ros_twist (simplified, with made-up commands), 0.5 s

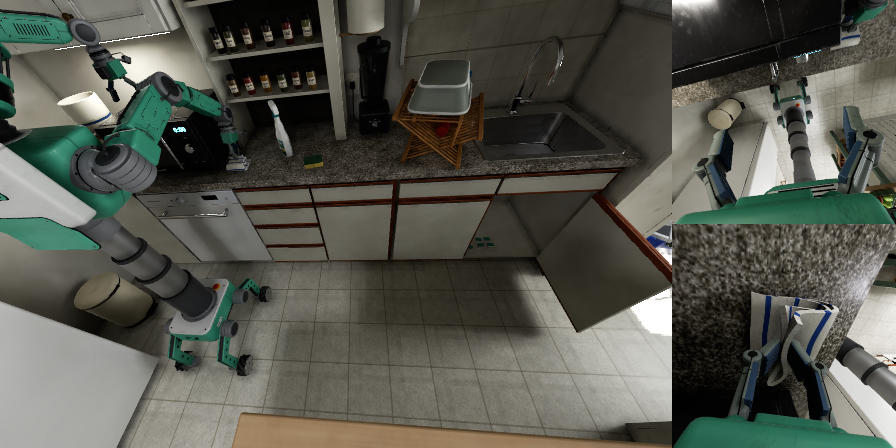R 590 -242 926, -28 0 -96, -96 -1 28, 6. L 474 -3 1289, 0 0 -100, 0 -100 0, 116. Base. Camera -467 -941 1581, 65 14 -75, 8 -99 -12

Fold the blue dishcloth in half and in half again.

right_twist: {linear: {x: 0.024, y: -0.001, z: -0.018}, angular: {x: 0.00, y: 0.19, z: 0.00}}
right_gripper: {position: 0.000}
left_twist: {linear: {x: 0.000, y: -0.001, z: 0.000}, angular: {x: 0.00, y: 0.00, z: 0.00}}
left_gripper: {position: 0.116}
cmd_vel: {linear: {x: 0.000, y: 0.000}, angular: {z: 0.000}}
